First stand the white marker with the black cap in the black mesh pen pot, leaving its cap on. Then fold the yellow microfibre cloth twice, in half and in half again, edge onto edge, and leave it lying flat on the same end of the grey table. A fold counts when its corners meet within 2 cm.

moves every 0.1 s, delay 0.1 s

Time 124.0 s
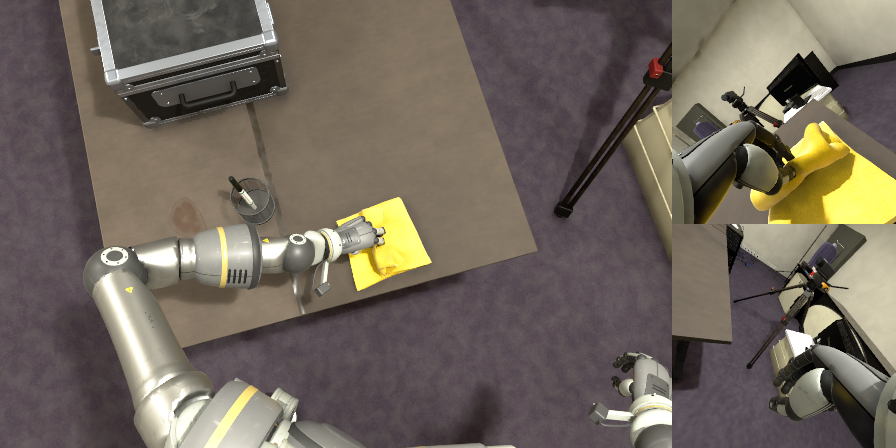C578 R615732238500600500550500587011t512528605i520551605m505551605r492534555l482533550e621687140 L518780302536592514414539468001t514465603i520450606m504452605r491464547l482465543e411718278

hold
hold
hold
L501500500
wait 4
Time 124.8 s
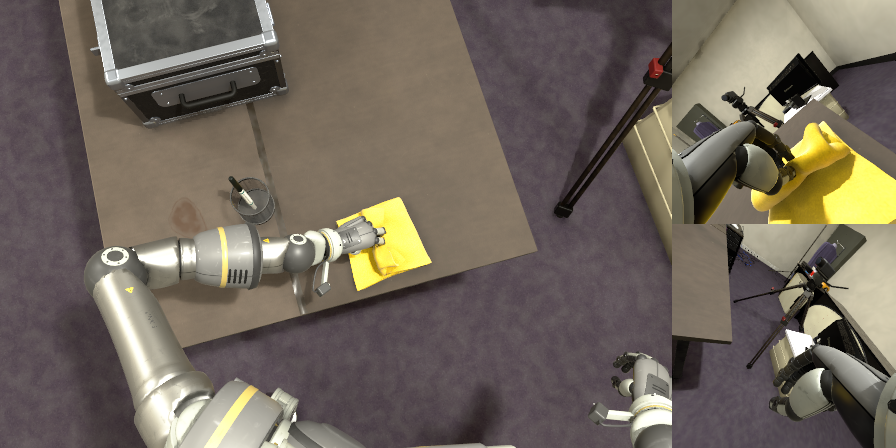C578 R615732238500600500550501587011t512528605i520551605m505551605r492534555l482533550e621687140 L518780302536592513414539467001t514465603i520450606m504452605r491464547l482465543e411719278

hold
hold
L498502499501500496500
L495504498503500492500
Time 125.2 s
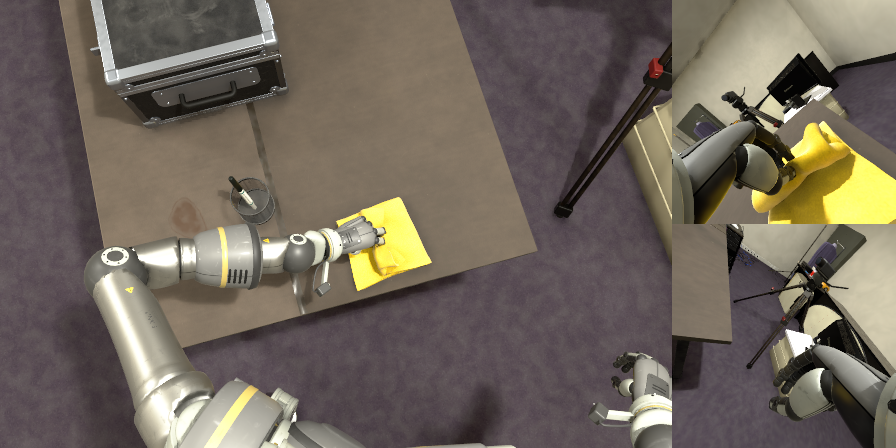C578 R615732238500600500550500587011t512528605i520551605m505551605r492534555l482533550e621687140 L518780302537592514414539468001t514465603i520450606m504452605r491464547l482465543e411719278

L492507497504500490500
L491507497504500489500
L490508497504500488500
L490508497504500488500
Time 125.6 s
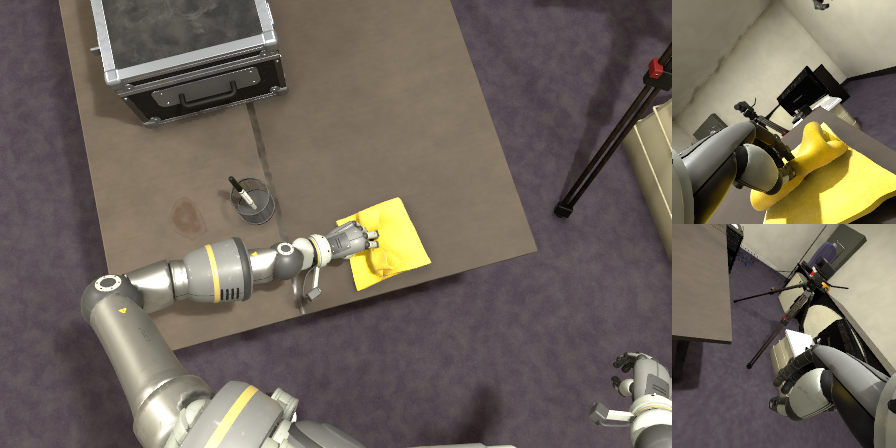C578 R615732238500600500550501587011t512528605i520551605m505551605r492534555l482533550e621687140 L516783301550585518421553470001t513464602i520450606m504452605r491464547l482465543e406728267

L492508498504499491500t503477488
L494506499503499493500
hold
L498501500m500514492
